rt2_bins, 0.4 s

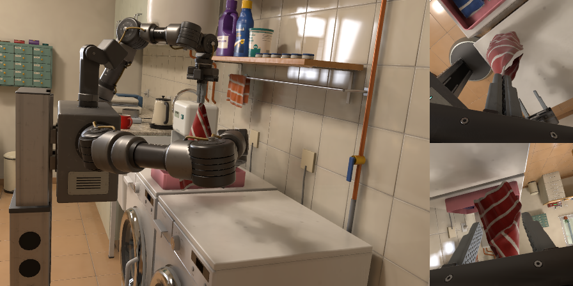R 445 -134 1035, 0 88 -47, -100 0 0, 60. L 462 79 1243, 0 0 -100, 69 -72 0, 2. Base. Camera -46 -1429 1375, 35 92 -18, 94 -34 8

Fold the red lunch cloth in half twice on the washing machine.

0 128 133 132 132 127 128 116 131 130 127 128 129 72 255 128 128 128
